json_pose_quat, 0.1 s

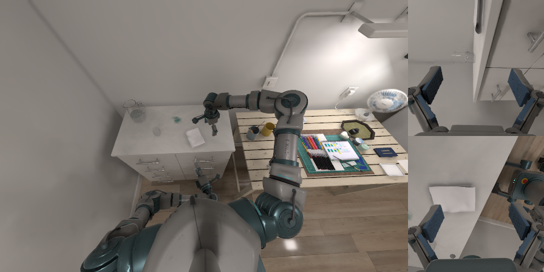R 514 -181 1019, -1 0 -100, -99 -16 1, 96. L 361 -50 863, 98 17 -5, -5 -2 -100, 96. Base. Head -15 58. Camera 63 -21 1699, 51 -14 -85, -26 -97 0
{"right": {"position": [0.514, -0.181, 1.019], "rotation": [0.003, 0.763, -0.647, -0.002], "gripper": 0.096}, "left": {"position": [0.361, -0.050, 0.863], "rotation": [0.524, -0.557, 0.464, -0.447], "gripper": 0.096}, "base": [0.000, 0.000, 0.000], "head": [-0.262, 1.011]}

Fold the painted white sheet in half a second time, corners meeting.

{"done": true}
